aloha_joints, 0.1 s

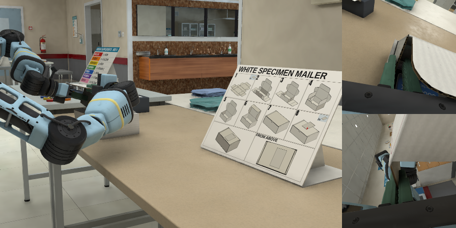R joints 79 31 -40 88 134 -67 26, 530 -50 180, -18 98 2, -11 0 -99, 2. L joints 136 30 -122 127 -163 87 125, 572 129 123, 94 4 -35, 8 -99 11, 13. Torso joints 345. Base. Camera 3 -1356 331, 54 82 -17, 83 -55 0
[2.368, 0.521, -2.123, 2.221, -2.852, 1.525, 2.173, 0.12, 1.384, 0.533, -0.704, 1.535, 2.342, -1.161, 0.461, 0.02, 0.345, 0.000, 0.000, 0.000]

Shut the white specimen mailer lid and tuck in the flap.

[2.383, 0.527, -2.104, 2.300, -2.829, 1.590, 2.164, 0.15, 1.384, 0.535, -0.705, 1.539, 2.336, -1.155, 0.460, 0.00, 0.345, 0.000, 0.000, 0.000]
